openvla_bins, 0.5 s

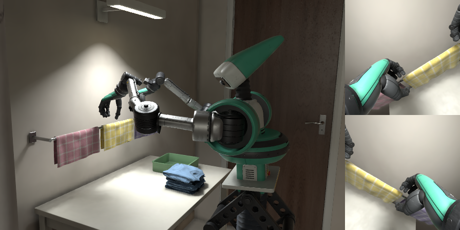R -198 -26 1670, -19 97 14, -87 -23 44, 37, tips 15 21 124, 21 73 125, 4 73 125, -12 74 121, -28 76 109. L -293 2 1490, -9 95 29, 87 22 -45, 37, tips 15 -20 124, 21 -73 125, 4 -73 125, -12 -73 122, -27 -75 109. Base. Camera 1414, 1 -99 -15

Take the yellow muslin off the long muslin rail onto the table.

106 136 142 128 128 128 99 128 128 128 128 128 128 128 128 128 128 128 128 128 128 128 106 137 141 128 128 128 100 128 128 128 128 128 128 128 128 128 128 128 128 128 128 128 128 128 128
